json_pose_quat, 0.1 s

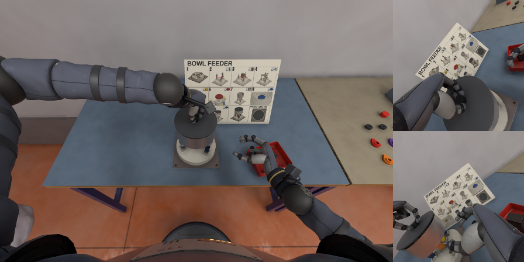R 412 -154 169, 47 83 -31, 87 -50 0, 46, tips 15 16 124, 24 77 125, 6 77 125, -10 40 66, -21 39 59. L 501 0 227, 0 0 -100, -87 50 0, 15, tips 15 -29 124, 24 -59 125, 5 -60 125, -10 -43 56, -22 -42 51. Base. Head 0 55. Camera 122 -1 678, 57 0 -82, 0 -100 0
{"right": {"position": [0.412, -0.154, 0.169], "rotation": [0.296, -0.700, -0.405, -0.508], "gripper": 0.046, "thumb": [0.015, 0.016, 0.124], "index": [0.024, 0.077, 0.125], "middle": [0.006, 0.077, 0.125], "ring": [-0.010, 0.040, 0.066], "little": [-0.021, 0.039, 0.059]}, "left": {"position": [0.501, 0.000, 0.227], "rotation": [0.001, -0.501, 0.865, -0.001], "gripper": 0.015, "thumb": [0.015, -0.029, 0.124], "index": [0.024, -0.059, 0.125], "middle": [0.005, -0.060, 0.125], "ring": [-0.010, -0.043, 0.056], "little": [-0.022, -0.042, 0.051]}, "base": [0.000, 0.000, 0.000], "head": [-0.001, 0.959]}

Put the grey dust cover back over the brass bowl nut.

{"right": {"position": [0.412, -0.153, 0.169], "little": [-0.021, 0.039, 0.060]}, "left": {"position": [0.501, 0.000, 0.221], "rotation": [0.002, -0.502, 0.865, -0.006], "gripper": 0.000, "thumb": [0.016, -0.051, 0.117], "index": [0.022, -0.049, 0.121], "middle": [0.005, -0.050, 0.121], "little": [-0.021, -0.042, 0.051]}}
